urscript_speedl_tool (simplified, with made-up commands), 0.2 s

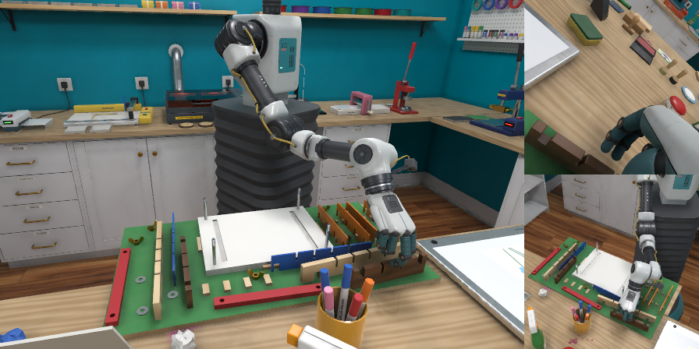R 289 443 608, 0 100 0, 32 0 -95, 26, tips 15 26 124, 24 67 126, 6 67 125, -9 40 66, -21 39 60. Base. Camera 522, 1 39 92, 100 -2 0

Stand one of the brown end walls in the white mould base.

speedl(in_tool([0.000, 0.003, 0.093, 0.00, 0.00, 0.00]), a=5)
rq_move(186)
set_thumb([0.000, 0.000, 0.000])
set_index([0.000, 0.000, 0.000])
set_middle([0.000, 0.000, 0.000])
set_ring([0.000, 0.000, 0.000])
set_little([0.000, 0.000, 0.000])
set_base([0.000, 0.000, 0.00])
